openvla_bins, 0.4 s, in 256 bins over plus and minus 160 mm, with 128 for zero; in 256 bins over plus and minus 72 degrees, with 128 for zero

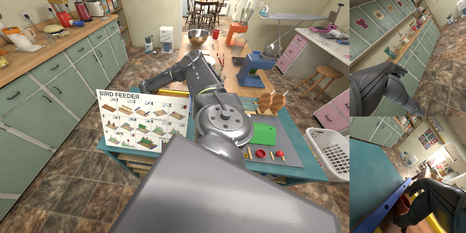R -147 -148 825, 14 47 87, -6 -87 48, 59, tips 16 2 104, 20 73 105, 5 73 105, -9 34 55, -18 32 50. L -501 211 296, -19 45 87, 68 70 -22, 81, tips 13 10 103, 18 -89 104, 3 -90 105, -11 -90 102, -24 -88 86. Base. Head -60 52. Camera 600, 0 -61 -79

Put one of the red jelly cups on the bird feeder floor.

127 126 127 118 127 131 179 127 129 128 128 128 128 128 128 128 128 128 128 128 128 128 128 128 128 128 128 128 255 128 128 128 128 128 128 128 128 128 128 128 128 128 128 128 128 128 128 128 128
